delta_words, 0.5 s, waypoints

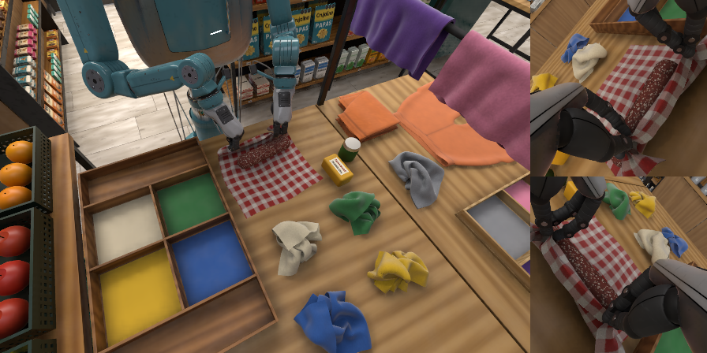R -75 552 463, -4 100 9, 67 10 -74, 0, tips 13 48 122, 22 46 124, 4 50 126. L 59 558 525, -5 99 10, -14 -10 99, 0, tips 17 -46 123, 22 -60 124, 4 -41 122. Base. Camera 1379, 3 85 53, 100 -4 0

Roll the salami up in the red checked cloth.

R right 15 near 30 tipaway 4 tipleft 2 open 1t505520490i497487493m501490494 L right 10 up 5 near 25 tipaway 4 tipleft 2t501483492i499512496m500501499 B500500500
